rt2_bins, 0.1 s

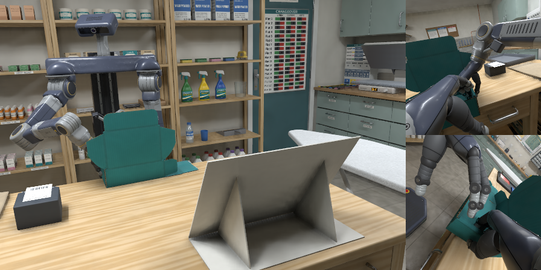R 485 -100 893, 1 -5 -100, -3 100 -5, 4, tips 16 38 123, 21 57 124, 4 58 124, -12 58 121, -27 59 109. L 383 -92 945, 38 -50 -78, -91 -3 -42, 90, tips 15 6 124, 21 -99 125, 4 -99 125, -12 -100 121, -28 -100 105. Base. Camera 1774 -190 1347, -90 36 -25, 38 92 -3

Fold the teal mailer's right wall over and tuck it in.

0 128 128 128 128 128 128 255 128 128 128 128 128 128 128 128 128 128 128 128 128 128 128 128 129 128 128 128 128 15 128 128 128 128 128 128 128 128 128 128 128 128 128 128 128 128 128 128
